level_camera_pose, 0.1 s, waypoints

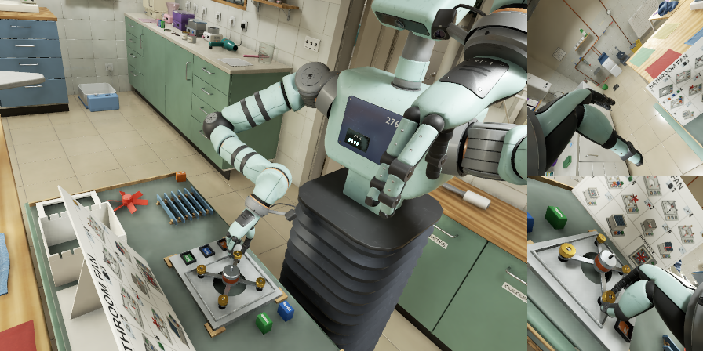R 19 609 643, -1 100 1, -76 0 -65, 10, tips 14 24 104, 12 56 105, 5 38 53. L 152 144 262, 0 100 0, 76 0 65, 81, tips 13 10 103, 18 -89 104, 3 -90 105. Base. Camera 1512, 7 51 86, 99 -14 0
R505652411499600501424500435010t500500500i500500500m500500500 L538536316500600500576500565081t500500500i500500500m500500500 B500500500

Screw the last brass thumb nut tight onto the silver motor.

R505652411500600501459501409013t500499500i500502500
